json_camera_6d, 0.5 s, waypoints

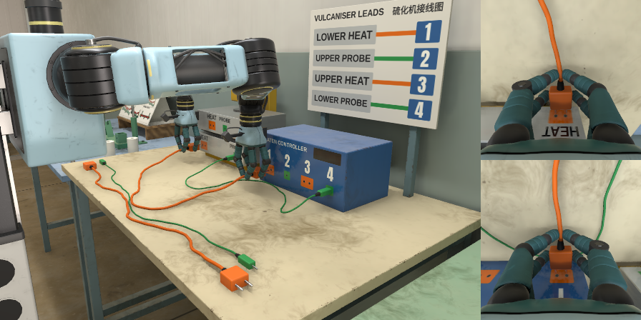R 29 35 1083, 1 96 26, -59 -21 78, 2, tips 19 -9 132, 19 9 132, -19 23 131, -19 -23 131. L -189 -46 1368, 0 96 27, -58 -22 78, 2, tips 19 8 132, 19 -10 132, -19 -23 131, -19 23 131. Base. Camera 375, -1 -96 -27
{"right": {"position": [0.029, 0.035, 1.083], "rotation": [-0.809, 0.161, -0.565, -0.587, -0.209, 0.782], "gripper": 0.002, "thumb": [0.019, -0.009, 0.132], "index": [0.019, 0.009, 0.132], "middle": [-0.019, 0.023, 0.131], "ring": [-0.019, -0.023, 0.131]}, "left": {"position": [-0.189, -0.046, 1.368], "rotation": [-0.813, 0.156, -0.560, -0.582, -0.217, 0.784], "gripper": 0.002, "thumb": [0.019, 0.008, 0.132], "index": [0.019, -0.010, 0.132], "middle": [-0.019, -0.023, 0.131], "ring": [-0.019, 0.023, 0.131]}, "base": [0.000, 0.000, 0.000]}

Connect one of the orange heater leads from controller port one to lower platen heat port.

{"right": {"position": [0.030, 0.033, 1.085], "rotation": [-0.808, 0.149, -0.570, -0.589, -0.209, 0.781], "gripper": 0.000, "thumb": [0.019, 0.017, 0.117], "index": [0.019, -0.027, 0.107], "middle": [-0.019, -0.014, 0.113], "ring": [-0.019, 0.014, 0.112]}, "left": {"position": [-0.185, -0.048, 1.369], "rotation": [-0.816, 0.149, -0.559, -0.579, -0.221, 0.785], "gripper": 0.000, "thumb": [0.019, -0.018, 0.116], "index": [0.019, 0.025, 0.108], "middle": [-0.019, 0.012, 0.113], "ring": [-0.019, -0.013, 0.113]}, "base": [0.001, 0.000, 0.000]}
